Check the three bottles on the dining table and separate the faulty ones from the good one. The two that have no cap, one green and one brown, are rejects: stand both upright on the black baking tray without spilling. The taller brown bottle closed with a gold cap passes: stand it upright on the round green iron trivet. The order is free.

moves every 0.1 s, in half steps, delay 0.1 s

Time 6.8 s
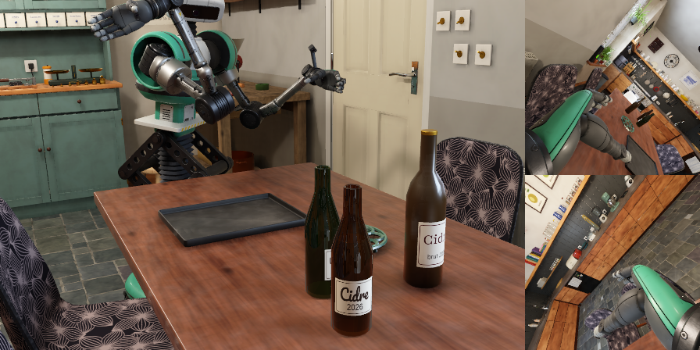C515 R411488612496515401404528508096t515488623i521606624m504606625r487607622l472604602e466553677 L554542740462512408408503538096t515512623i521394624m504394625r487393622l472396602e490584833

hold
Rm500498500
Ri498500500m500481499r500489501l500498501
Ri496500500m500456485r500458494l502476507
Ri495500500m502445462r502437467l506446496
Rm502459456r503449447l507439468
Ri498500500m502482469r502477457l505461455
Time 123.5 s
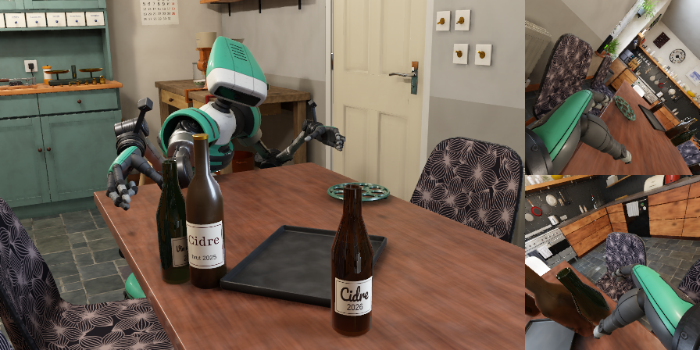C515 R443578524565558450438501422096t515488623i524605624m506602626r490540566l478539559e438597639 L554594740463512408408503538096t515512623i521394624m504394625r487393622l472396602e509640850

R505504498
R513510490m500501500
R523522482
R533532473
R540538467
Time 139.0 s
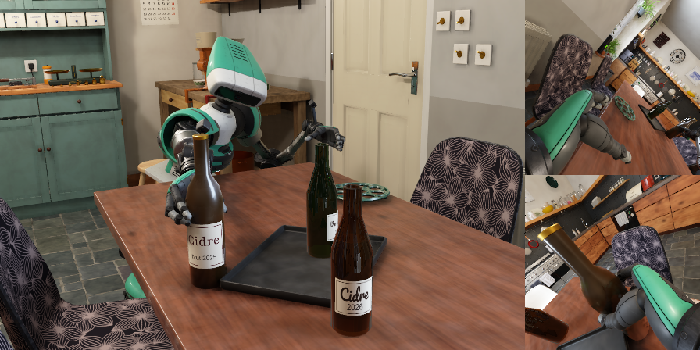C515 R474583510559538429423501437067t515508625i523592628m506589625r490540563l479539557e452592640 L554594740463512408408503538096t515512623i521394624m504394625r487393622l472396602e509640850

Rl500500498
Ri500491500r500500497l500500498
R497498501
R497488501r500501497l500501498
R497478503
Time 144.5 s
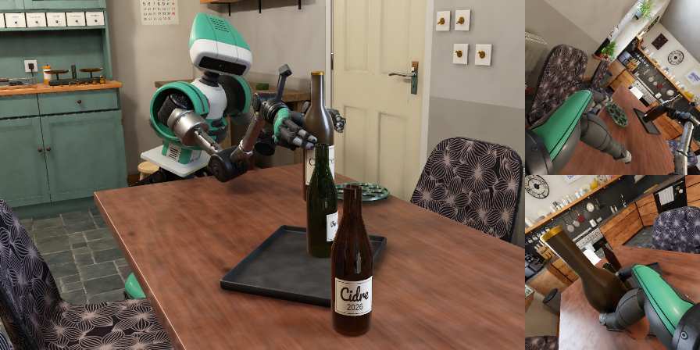C515 R536560570582538457453501412065t514509625i522589627m505589625r489543556l478542551e475597669 L554577740462512408408503538096t515512623i521394624m504394625r487393622l472396602e504617851

R590506548498484499500e519496517
R587506551500484500500
R584506552500484500500
R583506555498482499500
R581504559499482497500e510494511
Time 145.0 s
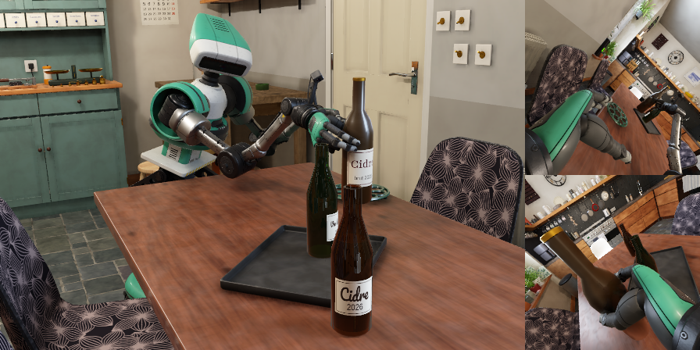C515 R561564583587539469466501406065t514509625i521589627m505589625r489543556l478542551e481596674 L554577740462512408408503538096t515512623i521394624m504394625r487393622l472396602e504618851

R580504563501482498500e505496504
R576504566500480500500e508494506
R575506567500480500500e506494502 L497498503
R571506568498480499500e504492502
R563516562498482499500e499496497
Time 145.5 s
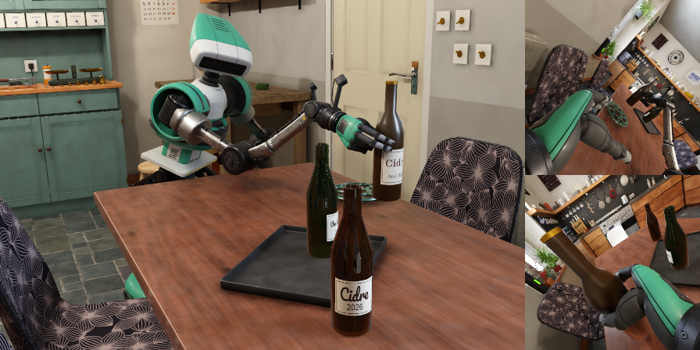C515 R583568601591538485483501401065t514509625i521589627m505589625r489543556l478542551e483594676 L554577740462512408408503538096t515512623i521394624m504394625r487393622l472396602e504618851

R555528554501484498500e501502503
R536540537500488500500e499512506
R518544523500492500500e496516509
R504534511
R498522506
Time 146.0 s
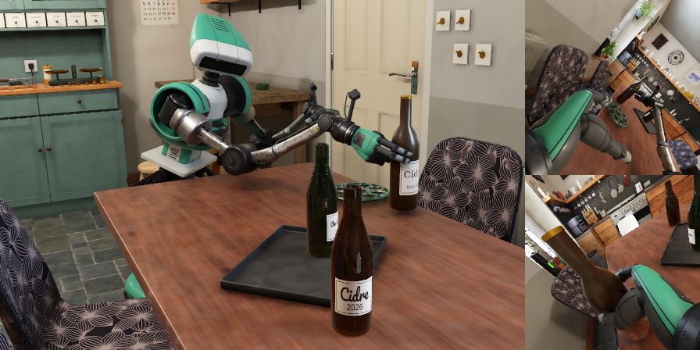C515 R594579611592538495494501400065t514509625i521589627m505589625r489543556l478542551e483596678 L554577740462512408408503538096t515512623i521394624m504394625r487393622l472396602e504618851

R495514502
R497514503
hold
R497510501
R497510501
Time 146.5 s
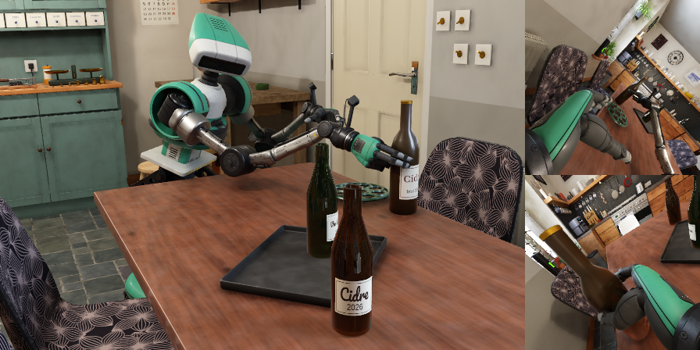C515 R594582612593537495495500400065t517510625i523590627m507589625r489543556l478542551e482598678 L554577740462512408408503538096t515512623i521394624m504394625r487393622l472396602e503617851

hold
R500514500t502528496i499493501m499481497
R500514500504500502500t500510499i500498500m500493499
Rt500499500i500501500m500501500
Rm500501500
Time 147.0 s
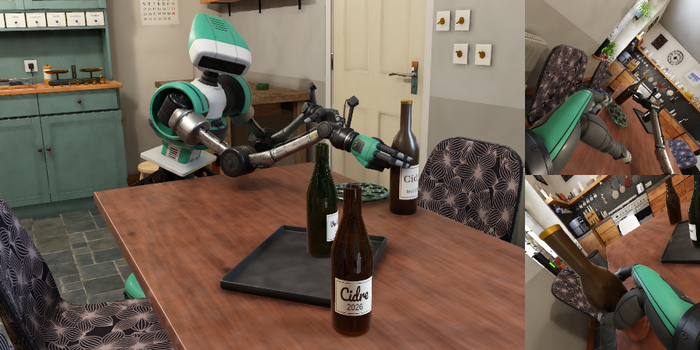C515 R594583612593537495495500400066t517509625i524591627m507590625r489543556l478542551e482598678 L554577740462512408408503538096t515512623i521394624m504394625r487393622l472396602e503617851

Rt499498500i499501500m499501500
R499506502t499498500i500502501m499502500
R499500502t499494499i500503500m500505500r500499501l500499501
R500496500t499486499i500508499m500512500r500499502l500500503
R500496500t499484499i500512497m500513500r500498506l500499503
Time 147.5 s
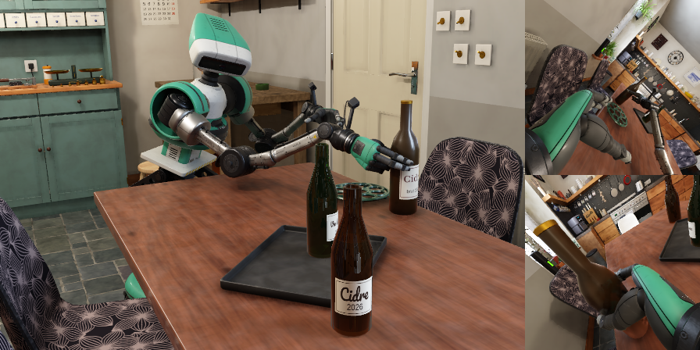C515 R594584612592538496495501400075t517505624i524596627m507594625r490543556l478541551e482598679 L554577740462512408408503538096t515512623i521394624m504394625r487393622l472396602e503617851

Rt499487499r500499504l501498506
R497494501t499493499i500504499r501498504
R491484500r501498503l500500503
R482472501r500499503l500500502
R471456501
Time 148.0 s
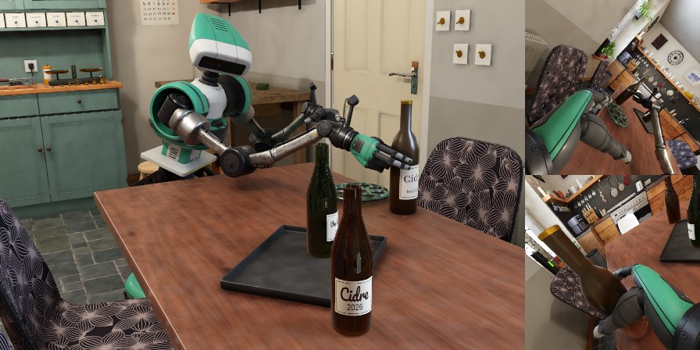C515 R593582612592538496495501400096t515487623i524605624m507607625r491539563l478540558e482598678 L554577740462512408408503538096t515512623i521394624m504394625r487393622l472396602e503617851

R462440503
R453426504t500501500r500501501l501500501
R446418505r500501501
R444412504r500501501
R443416501500502500500r500500501e494484478
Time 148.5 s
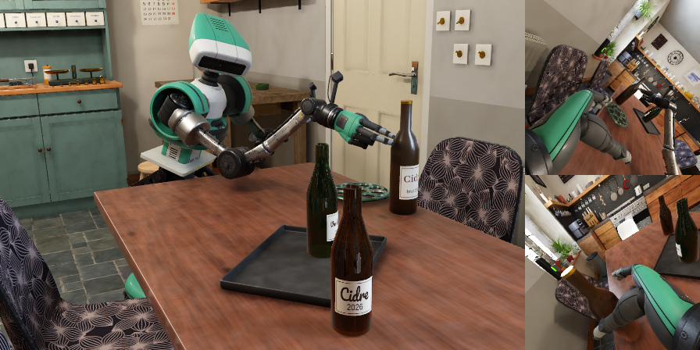C515 R581564613592538495495501400096t515488623i524606624m507607625r490540565l479539560e480599676 L554577740462512408408503538096t515512623i521394624m504394625r487393622l472396602e503617851

R440440492501512503500r500500501
R440472483504522506500
R449504476507530509500
R459526474506532511500
R464536472506534511500
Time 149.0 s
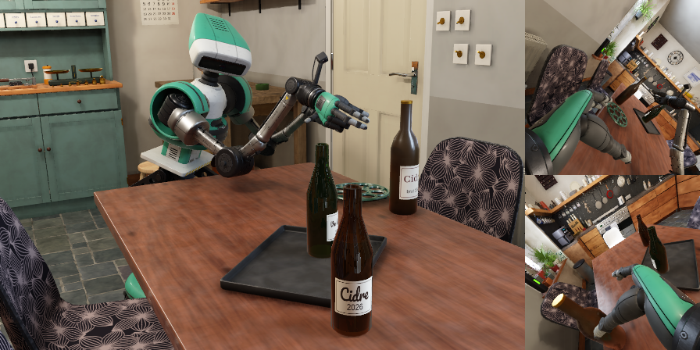C515 R567555609589542483480503402096t515488623i524606624m507607625r490540566l479539560e479597673 L554577740462512408408503538096t515512623i521394624m504394625r487393622l472396602e503617851

R463538471505534509500
R463538471505534509500
R463540471506534511500
R461540470506534511500
R459542469507534509500
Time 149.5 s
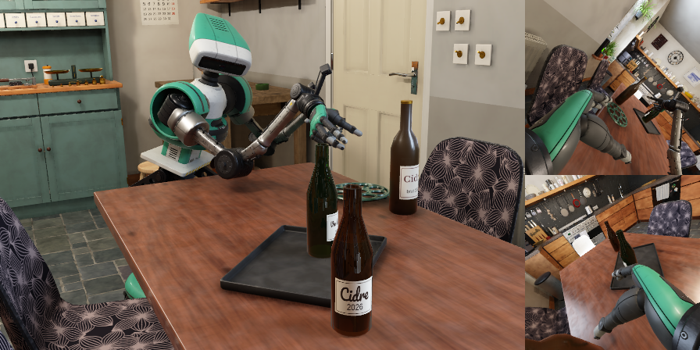C515 R556567599574552458448505414096t515488623i524606624m507607625r490540566l479539560e478598674 L554577740462512408408503538096t515512623i521394624m504394625r487393622l472396602e503617851

R455544468507534509500
R453546469506534511500e493498491
R451548468506534511500e492498488
R450548465506534511500
R450550465507534509500
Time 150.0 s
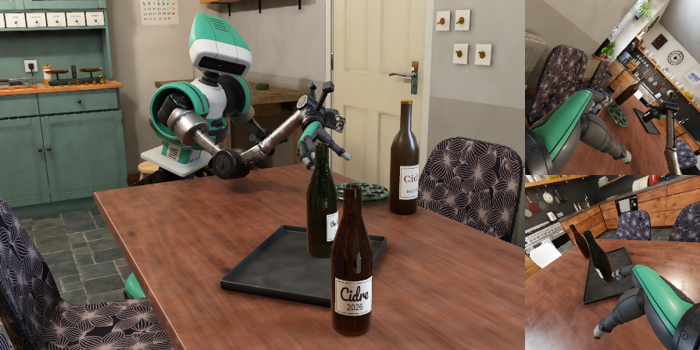C515 R543580589553561441424503435096t515488623i524606624m507607625r490540566l479539560e477598672 L554577740462512408408503538096t515512623i521394624m504394625r487393622l472396602e503617851

R448550464507534509500
R446554464506534511500
R443554465506534511500
R449550467505530509500
R454542471505526509500
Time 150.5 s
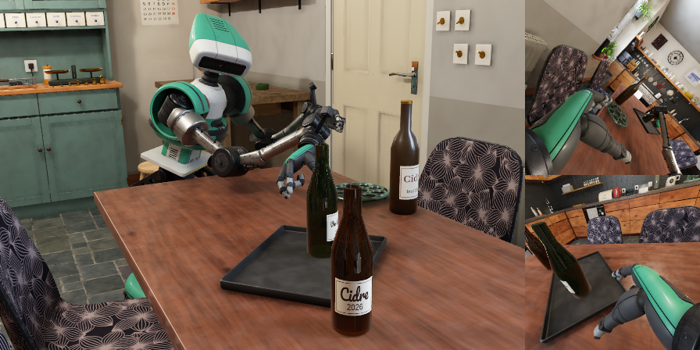C515 R528595579527569432408498462096t515488623i524606624m507607625r490540566l479539560e476596669 L554577740462512408408503538096t515512623i521394624m504394625r487393622l472396602e504618851

R464534478504520506500
R474524484503514503500
R486512492501508503500
hold
hold
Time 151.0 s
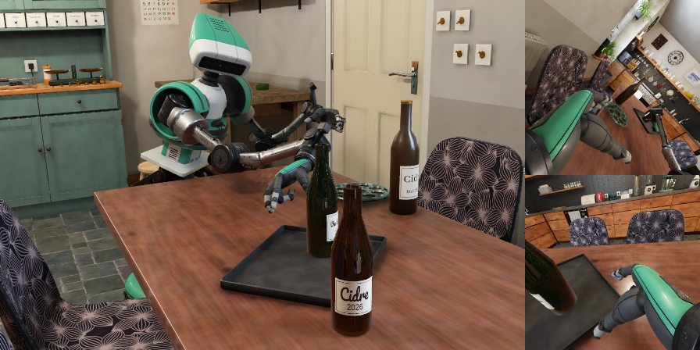C515 R521602574514571431403495475096t515488623i524606624m507607625r490540566l479539560e477593667 L554577740462512408408503538096t515512623i521394624m504394625r487393622l472396602e504618851

hold
hold
hold
R500500500
R501504498
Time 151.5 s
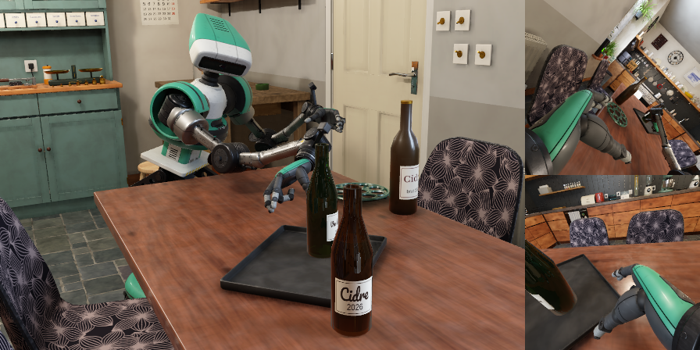C515 R521601574514571431403494475096t515488623i524606624m507607625r490540566l479539560e477593667 L554577740462512408408503538096t515512623i521394624m504394625r487393622l472396602e504618851

R502504496
R501502498
hold
hold
Rm500499500
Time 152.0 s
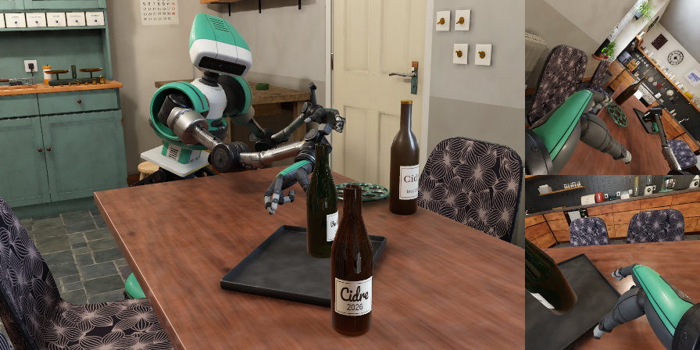C515 R521602574514571431403494475096t515488623i524606624m507607625r490540566l479539560e477592667 L554577740462512408408503538096t515512623i521394624m504394625r487393622l472396602e504618851

Ri498500500m499483499
Ri495500499m498455487
Ri493500499m499443463
Ri494500499m501459455
Rm501482468
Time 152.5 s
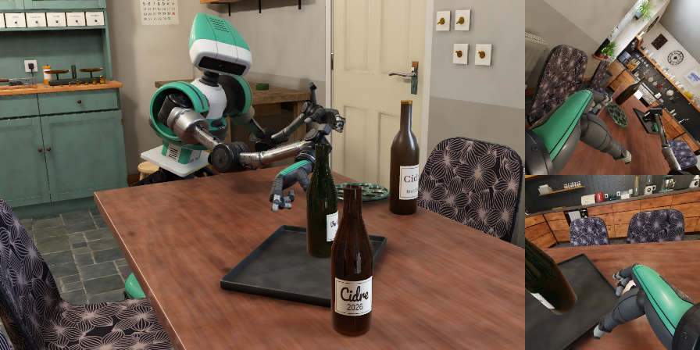C515 R521602574514571431403494474075t515488623i518602625m505552601r490540566l479539560e477592667 L554577740462512408408503538096t515512623i521394624m504394625r487393622l472396602e504618851

hold
Rm500498493
hold
hold
Rm500500499
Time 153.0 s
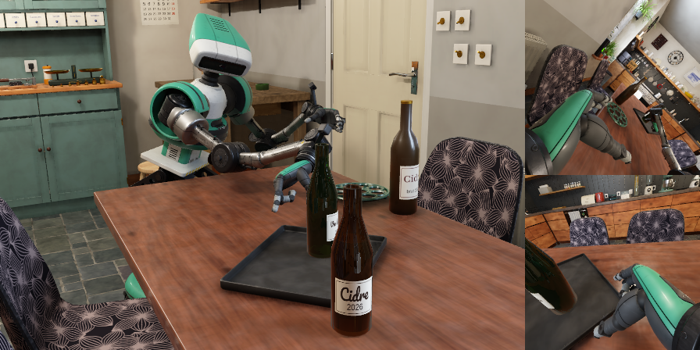C515 R521602574514571431403494474069t515488623i515601625m506543575r490540566l479539560e477592667 L554577740462512408408503538096t515512623i521394624m504394625r487393622l472396602e504618851

hold
hold
hold
hold
hold
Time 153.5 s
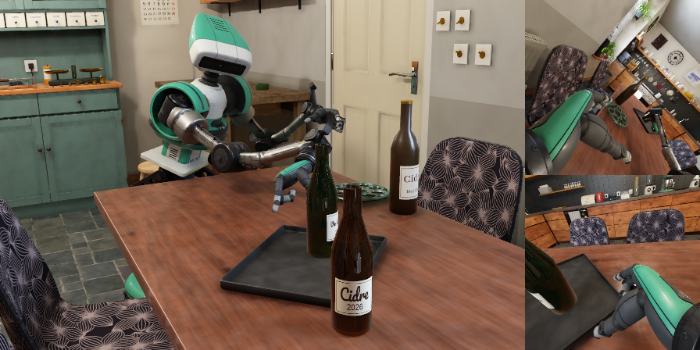C515 R521602574514571431403494474069t515488623i515601625m506543575r490540566l479539560e477592667 L554577740462512408408503538096t515512623i521394624m504394625r487393622l472396602e504618851

hold
hold
hold
hold
hold
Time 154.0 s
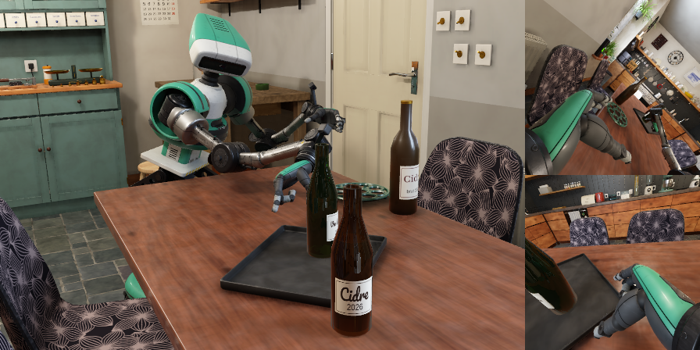C515 R521602574514571431403494474069t515488623i515601625m506543575r490540566l479539560e477592667 L554577740462512408408503538096t515512623i521394624m504394625r487393622l472396602e504618851

hold
hold
hold
hold
hold
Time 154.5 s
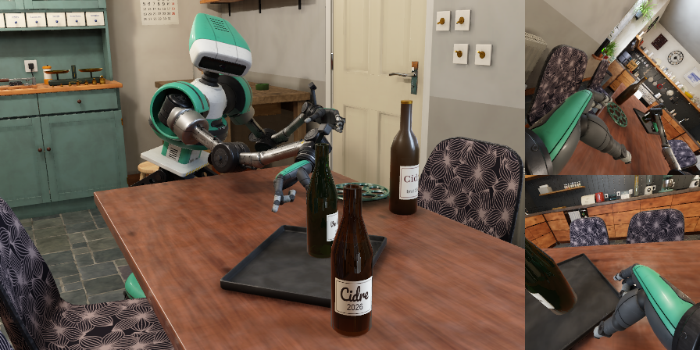C515 R521602574514571431403494474069t515488623i515601625m506543575r490540566l479539560e477592667 L554577740462512408408503538096t515512623i521394624m504394625r487393622l472396602e504618851

hold
R500500500t500502501i499500500
R500506500t500507502i500499500
R500512500501500498500t500513503i500493502m500500499r500500499l500500499
R500518500t500505501i500499500m500501500r500501500l500499500
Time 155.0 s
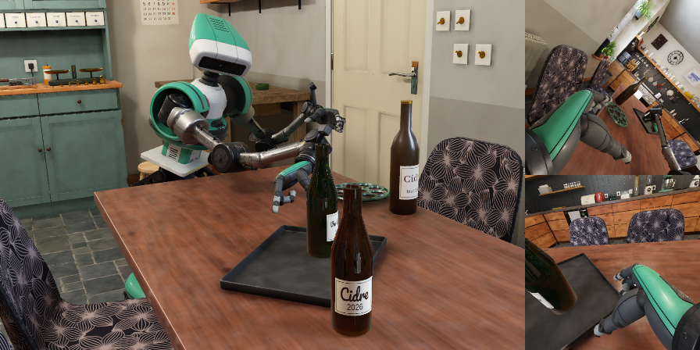C515 R521603574514571431403495475065t515492624i515600625m506543575r490540566l479539560e477592667 L554577740462512408408503538096t515512623i521394624m504394625r487393622l472396602e504618851

R500520500t500506500i500495500
R497522501t500508499i500493499r500500501
R497522501t500509499
R500522500t500509499l500501500
R500522500t500511500i500495499m500499500
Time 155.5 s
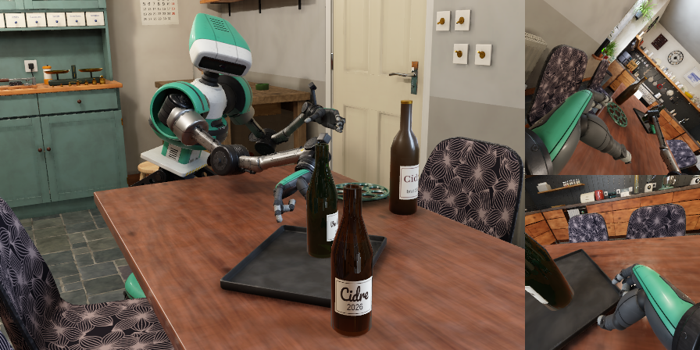C515 R521609574515571431403495475046t515506624i515590626m506544575r490540566l479538560e476594668 L554577740462512408408503538096t515512623i521394624m504394625r487393622l472396602e504618851

R500522500t500512500i500489500
R500522500t500511500i500488500
R499522502t500508500i500488500
R497518501t500501500i500496500r500500499
R496510500500504500500t501513497i501485497m500500498r500500497l501500498
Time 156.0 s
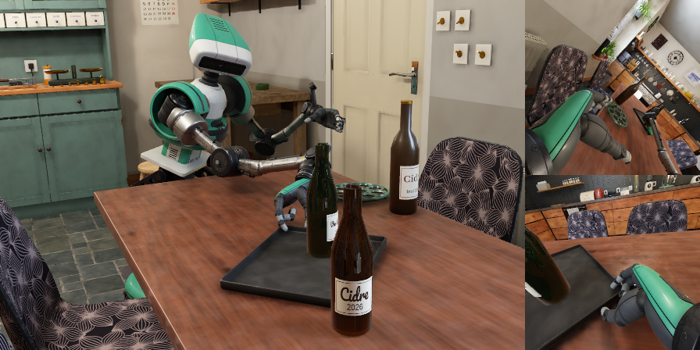C515 R521615574515571431403495475024t515520624i515576626m506543574r490540567l478539560e476596668 L554577740462512408408503538096t515512623i521394624m504394625r487393622l472396602e504618851

R491504500500510500500t500501500i500497500m500501500r500500499l501500500
R488504502500514500500t500506499i500492499m500500499l500500499
R484502502500518500500t500501500i499499500m500500498r500500499l500500499
R475502502502520501500t500506499i499497499m500500497r500500498l500500498
R467502501503518499500i499499500
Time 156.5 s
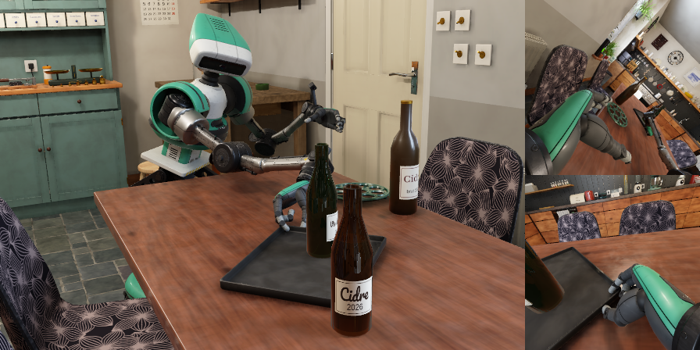C515 R519616574507571430401495485015t514523624i517564624m506543572r490540564l479539558e478592668 L554577740463512408408503538096t515512623i521394624m504394625r487393622l472396602e503618851

R455504498504512500500t501504500i499502501
R447504497507504499500t502499501i499507502m500500502r500500501l500500501
R444502493510504498500t502493501i498515502r500500502l500500502
R445502491513508499500t502497500i498510501
R448502489517506501500t503492500i497516501m500500502r500500502
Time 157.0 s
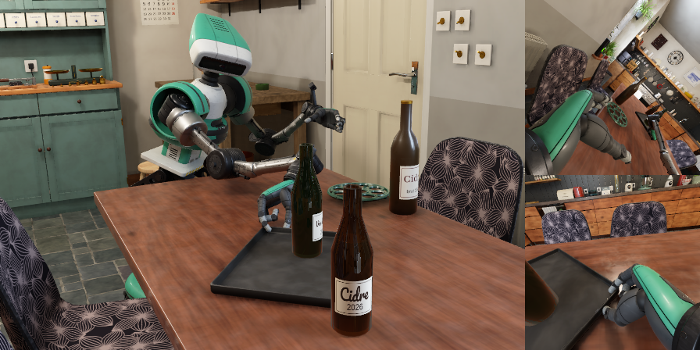C515 R507615573503575434400496491019t513521624i517567625m506543573r490540565l479539559e473597666 L554577740462512408408503538096t515512623i521394624m504394625r487393622l472396602e504618851

R451500488518504499500t504499500i498510500
R451500483518500499500t505493500i497516500
R453500484520496500500t505498501i497511500
R451500481520494500500t506491500i497516499
R453500482519492502500t505495500i497512499
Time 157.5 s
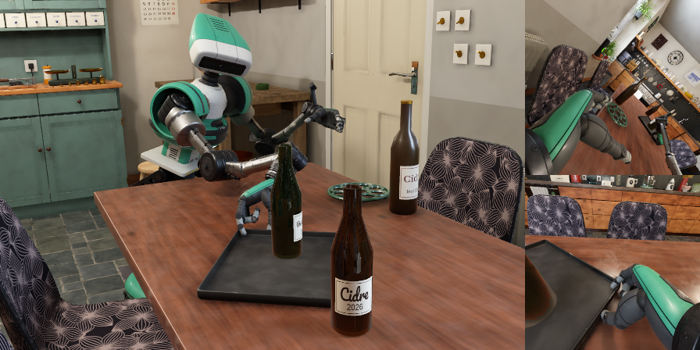C515 R496616570503585447401497489031t513515624i515577625m506543574r490540566l479539559e468597663 L554577740462512408408503538096t515512623i521394624m504394625r487393622l472396602e504618851

R452500479519490502500t506490500i498518499
R452500479517488501500t504494500i498512499
R450500480516488503500t504490500i499516498
R448498480516486503500t503492500
R447498477514486502500t502488499i500516497
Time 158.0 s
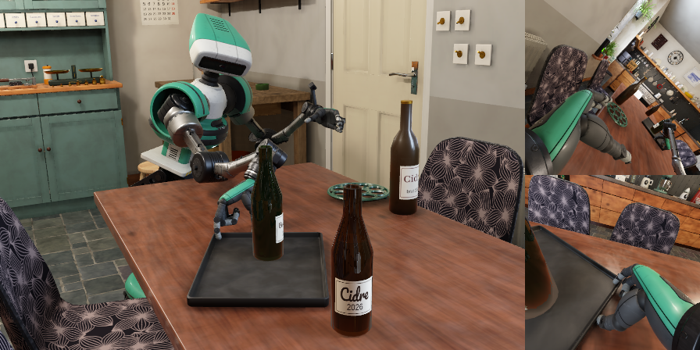C515 R485616566506592461402497479047t517505624i514591625m506543574r490540566l479539559e462597658 L554577740462512408408503538096t515512623i521394624m504394625r487393622l472396602e504618851

R447496477512486503500t501485498i501517497
R445498476512484503500t501482496i502517496
R446498474510484502500t497492499i502514494
R447496473507484503500t496500501i501508496
R447498473505484504500i501504498
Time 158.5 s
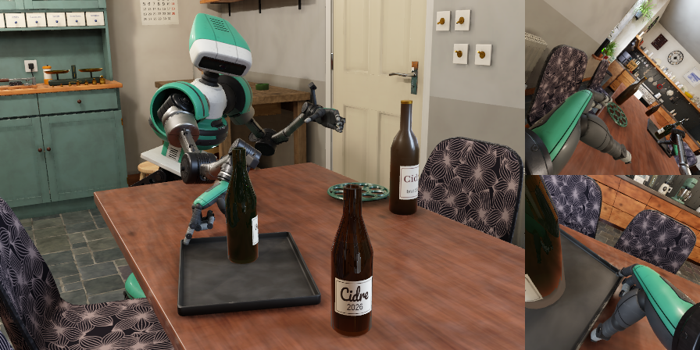C515 R470616559508596473407498463079t517484622i515612621m506543574r490540566l479539559e453597654 L554577740462512408408503538096t515512623i521394624m504394625r487393622l472396602e504618851

R447498471502486501500i500503498
R448498469498486499500i500502499
R449500467496488498500i500501499
R452500466494488498500i500502499
R453500462492490494500i500502499
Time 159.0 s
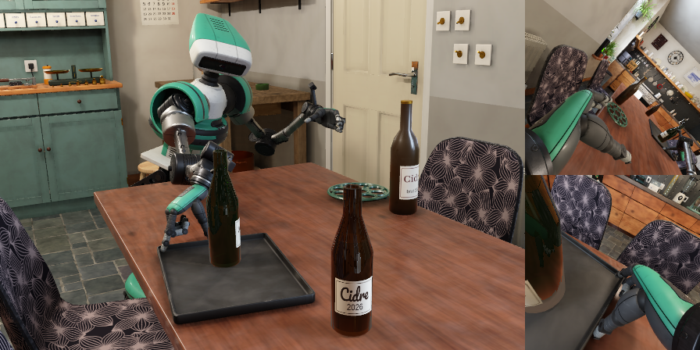C515 R458616551511596475412498452074t515487623i516609623m506543574r490540566l479539559e445597651 L554577740462512408408503538096t515512623i521394624m504394625r487393622l472396602e503618851

R454500460488492493500
R457500458484494491500
R460502457481496489500t502501501i499504498
R463502454477496488500
R468502453476496485500t504502501i499504498
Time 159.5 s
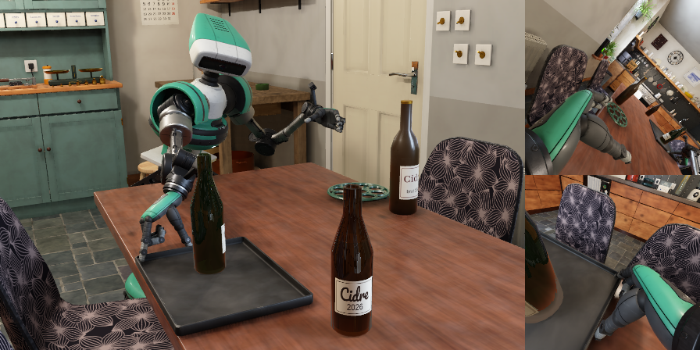C515 R447616538522591463416498446073t513487622i516605624m506543574r490540566l479539559e438597650 L554577740462512408408503538096t515512623i521394624m504394625r487393622l472396602e504618851

R475502457476498485500
R480504461477500483500
R486504468480500487500t506504502
R490504472483498488500t507504502
R493502475487498490500t508504502i498506497
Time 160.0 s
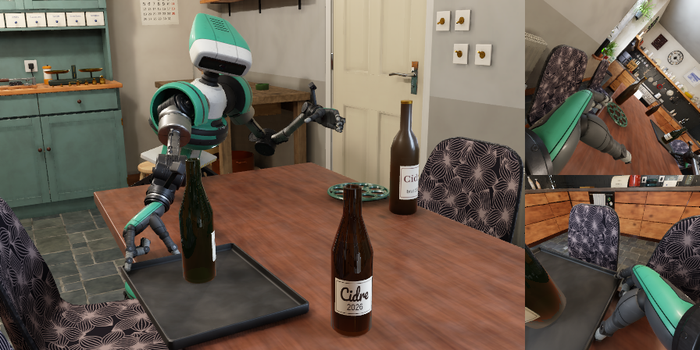C515 R442616528533579449418498443073t512486622i516605624m506543574r490540566l479539559e434597650 L554577740462512408408503538096t515512623i521394624m504394625r487393622l472396602e504618851

R495502481492498492500t508504502
R498502490495500496500t508504502i497506498
hold
hold
Ri497504498
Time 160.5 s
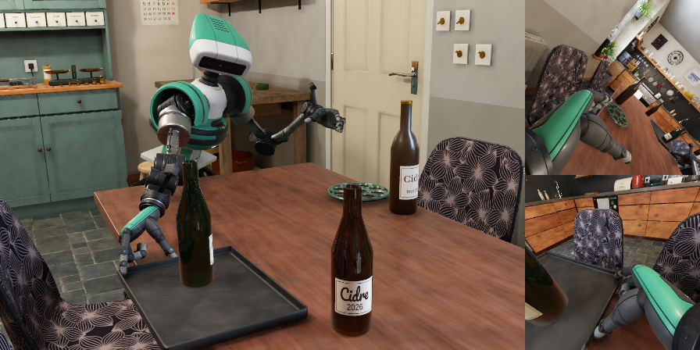C515 R442616524539573444419498441072t514488623i516607623m506543574r490540566l479539559e433596649 L554577740462512408408503538096t515512623i521394624m504394625r487393622l472396602e503618851

Rt507503501
Ri497503498
hold
Rt508503501i497502498
Ri497501499
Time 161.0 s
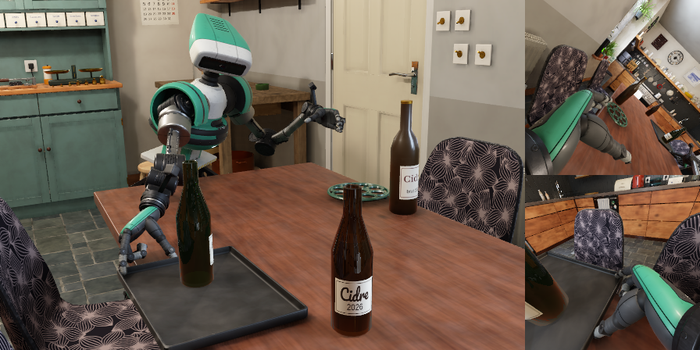C515 R442616524539573444419498441072t514488623i516607623m506543574r490540566l479539559e433596649 L554577740462512408408503538096t515512623i521394624m504394625r487393622l472396602e504618851

R498500499i497499500
Ri497497501
Ri497495502
Ri498493502
Ri498492502
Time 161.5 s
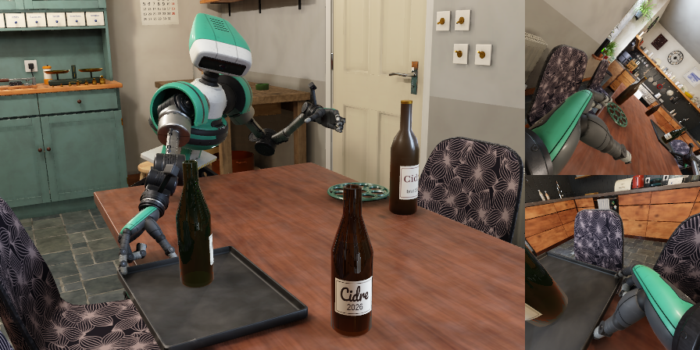C515 R441616523539573444419497441072t515487623i515605623m506543574r490540566l479539559e433596649 L554577740462512408408503538096t515512623i521394624m504394625r487393622l472396602e504618851

Ri498492502
Ri498492502
Rt508505502i498492502
Ri498492501
hold
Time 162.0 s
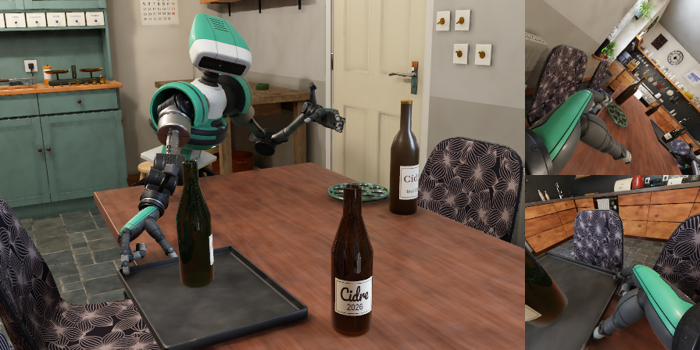C515 R441616523538573444419497441070t515487623i516599625m506543574r490540566l479539559e432596649 L554577740462512408408503538096t515512623i521394624m504394625r487393622l472396602e504618851

Rt507506502i497494501
hold
hold
Ri497494501
R501500498
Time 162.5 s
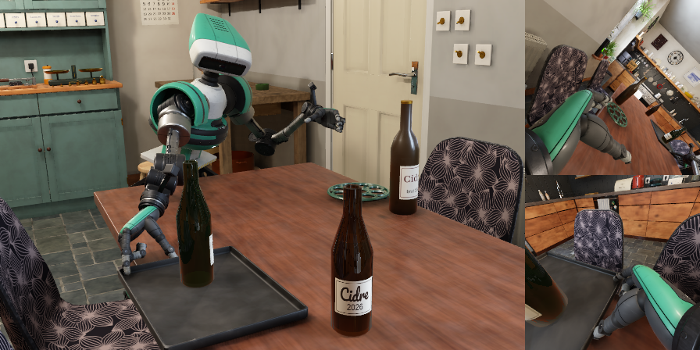C515 R441616523539573444419497441069t515487623i516598626m506543574r490540566l479539559e433596649 L554577740462512408408503538096t515512623i521394624m504394625r487393622l472396602e504618851

R503488499499502497500
R507474503
R518458508500506496500t508505502i499498500
R533450514503512497500e515490496
R549458523509520500500t498499499i502510498e529482493
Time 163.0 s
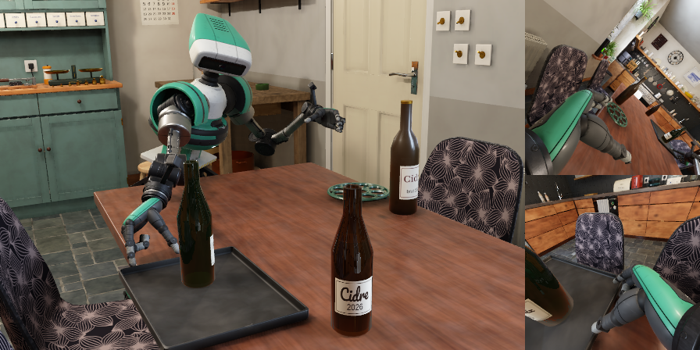C515 R444610525539573443418499442061t522492625i513593627m506543574r490540566l479539559e434596649 L554577740462512408408503538096t515512623i521394624m504394625r487393622l472396602e504618851

R560466528512528503500t494496499i502512498
R567470531512532503500t494495499
R565470530512532503500t496497499i501504499
R558472527512528503500
R549476523510524502500
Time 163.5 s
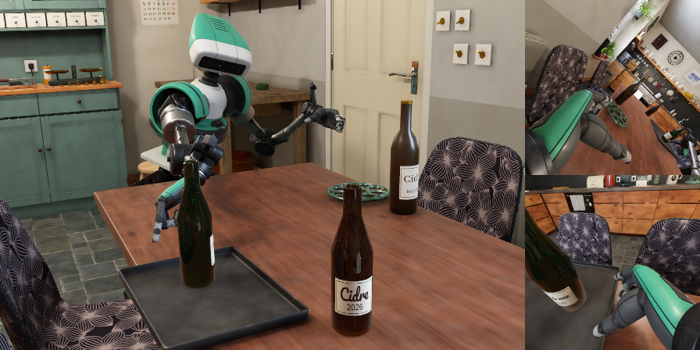C515 R458602532524579443407501463070t516488623i515603624m506543574r490540566l479539559e446589648 L554577740462512408408503538096t515512623i521394624m504394625r487393622l472396602e503618851

R537482516508518501500
R526486511506512501500
R512492507
R504496502502502501500
hold
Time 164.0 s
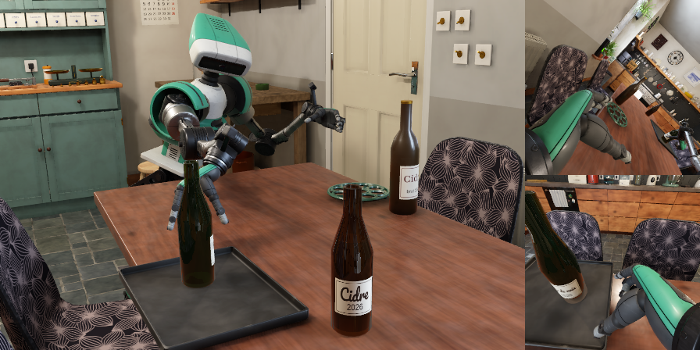C515 R466598537514583446403502477072t515488623i515605624m506543574r490540566l479539559e455577647 L554577740462512408408503538096t515512623i521394624m504394625r487393622l472396602e503617851

hold
L500500500
R499498502 L500506500
R499496502e501522498 L500516500e504516502
Re505534493 L500524500e508528501
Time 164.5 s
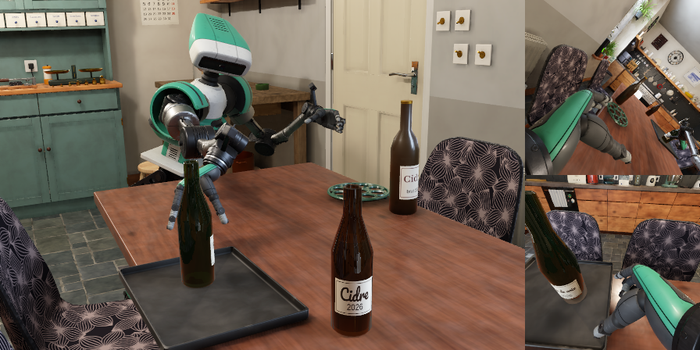C515 R466598536514583446403502478072t515488623i515605624m506543574r490540566l479539559e455576647 L554577740463512408408504538096t515512623i521394624m504394625r487393622l472396602e503618851

R501500498500500500500e508540492 L503532499501500503500e511540500
R501494498e508538491 L503532499e512542498
Re511542490 L500536500e513548501
Re514542488 L500538500e514550502
R500496500e514540488 L500536500e515552500
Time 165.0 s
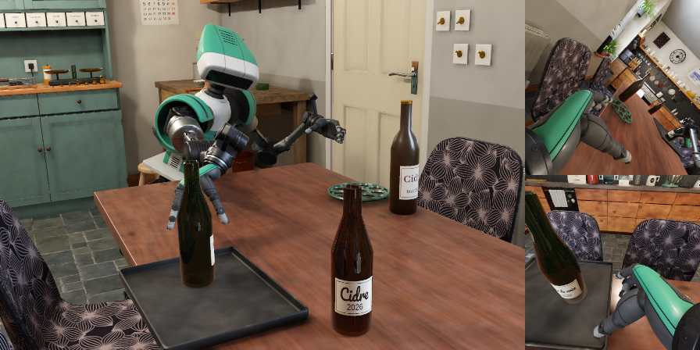C515 R466598537514583446403502478072t515488623i515605624m506543574r490540566l479539559e457586645 L554587740462512408408502538096t515512623i521394624m504394625r487393622l472396602e506628851

Re512536488 L500534500e515550500
R500498500e512532488 L497530501e513546499
R498500499e510526491 L497524501e513538501
R498500499e508520492 L497516501e511528500
Re506514496 L497510501e506518501
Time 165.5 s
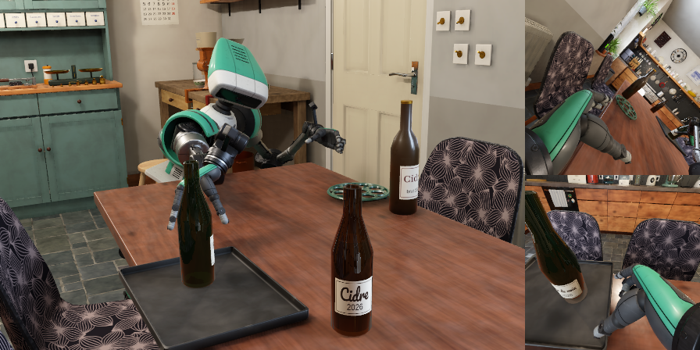C515 R466598536514583446403502477072t515488623i515605624m506543574r490540566l479539559e460595642 L554596740463512408408502538096t515512623i521394624m504394625r487393622l472396602e509640851

L497502501499500497500e504508502
L497498501
hold
hold
hold
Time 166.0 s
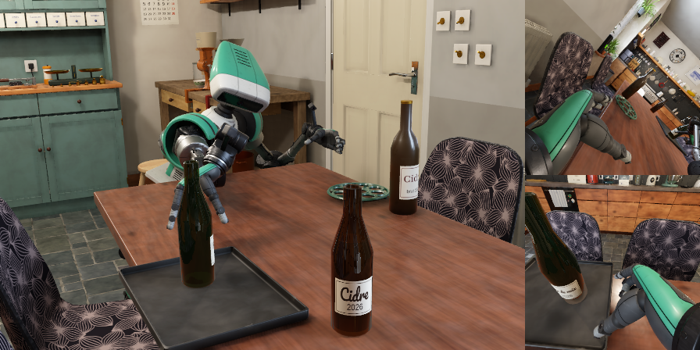C515 R466597536514583446403502477072t515488623i515605624m506543574r490540566l479539559e461597641 L554596740463513408408504538096t515512623i521394624m504394625r487393622l472396602e511642852

R503510499500502500500
R503520499
R501530498504500502500
R498536499508500501500
R498542499510500502500
